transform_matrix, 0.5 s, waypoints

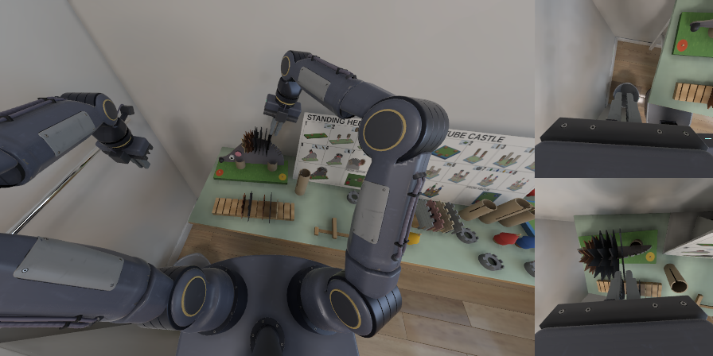R 557 -24 254, 3 24 -97, -8 -97 -24, 7. L 416 400 240, 16 12 -98, -8 -99 -14, 7. Base. Head 0 54. Camera 46 1 682, 58 0 -82, 0 -100 0
right matrix: 0.996 -0.082 0.027 0.557 -0.086 -0.966 0.242 -0.024 0.006 -0.244 -0.970 0.254; gripper: 0.007
left matrix: 0.984 -0.083 0.158 0.416 -0.103 -0.987 0.121 0.400 0.146 -0.136 -0.980 0.240; gripper: 0.007
base: 0.000 0.000 0.000
head: -0.002 0.951

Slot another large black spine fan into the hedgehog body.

right matrix: 0.996 -0.084 0.020 0.486 -0.086 -0.983 0.164 -0.019 0.006 -0.165 -0.986 0.248; gripper: 0.013
left matrix: 0.984 -0.083 0.158 0.416 -0.103 -0.987 0.123 0.400 0.146 -0.137 -0.980 0.240; gripper: 0.009
head: -0.003 0.950
